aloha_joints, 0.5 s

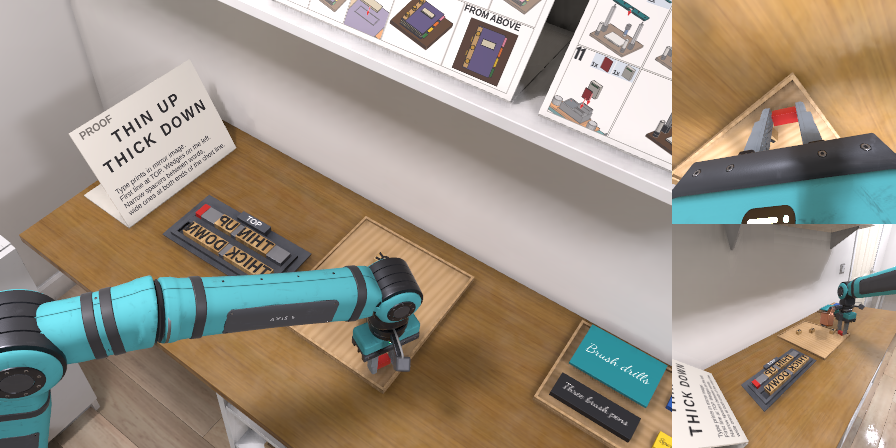R joints 40 13 94 0 74 -98, 611 -459 33, 0 0 -100, -85 53 0, 33. Base. Camera 13 -717 1137, 57 34 -75, 52 -85 1
[0.695, 0.221, 1.634, 0.000, 1.287, -1.711, 0.30, 0.000, 0.000, 0.000]

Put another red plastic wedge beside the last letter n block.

[0.640, 0.171, 1.622, -0.003, 1.343, -1.489, 0.00, 0.000, 0.000, 0.000]
